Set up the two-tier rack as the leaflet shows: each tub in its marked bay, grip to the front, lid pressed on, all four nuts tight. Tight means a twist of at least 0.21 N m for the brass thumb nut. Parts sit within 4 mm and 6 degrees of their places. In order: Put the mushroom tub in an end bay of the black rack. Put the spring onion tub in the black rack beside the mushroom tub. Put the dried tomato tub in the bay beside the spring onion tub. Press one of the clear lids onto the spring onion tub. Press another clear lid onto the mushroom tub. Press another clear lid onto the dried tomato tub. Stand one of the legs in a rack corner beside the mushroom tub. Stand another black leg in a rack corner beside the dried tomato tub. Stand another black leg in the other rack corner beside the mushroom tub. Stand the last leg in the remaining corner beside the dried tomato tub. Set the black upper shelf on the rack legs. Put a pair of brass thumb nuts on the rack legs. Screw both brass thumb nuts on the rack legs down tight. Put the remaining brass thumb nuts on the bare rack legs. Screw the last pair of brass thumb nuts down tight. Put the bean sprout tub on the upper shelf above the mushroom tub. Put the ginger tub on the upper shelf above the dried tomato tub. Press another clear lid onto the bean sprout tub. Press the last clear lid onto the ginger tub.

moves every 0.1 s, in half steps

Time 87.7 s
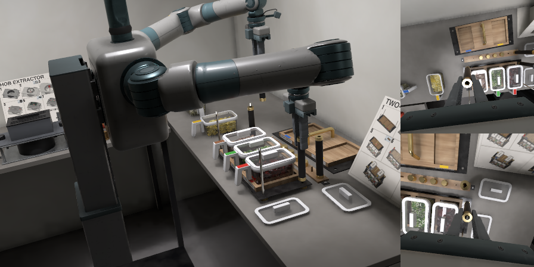C523 R563664587501600500533500405026e565570506 L542617682500600500532500405026e469567723

R500512498 L373428466e428456528
L356458463500500500500e416472532
L348482462e416490530
L350496462e417500528
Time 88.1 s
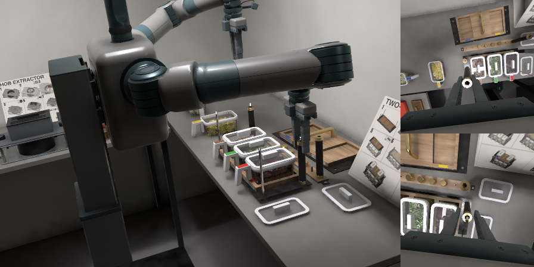C523 R564665587501600500533500405042e565571506 L519608676501600501532500405026e455561728

L358512462e425508522
R500496498 L373528464e432514519
R500476498 L408544472
R499452496 L446550480
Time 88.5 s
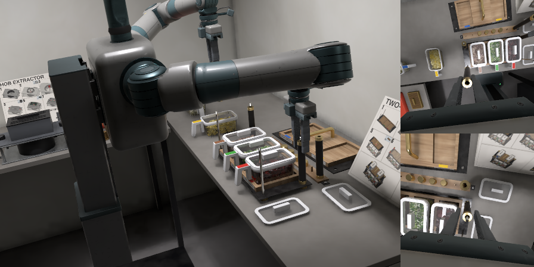C523 R563665587501600500533500405042e565571506 L499611671501600501532500405026e442563732

R501416496 L476540490
R508394499
R526398512
R550422530e497462531
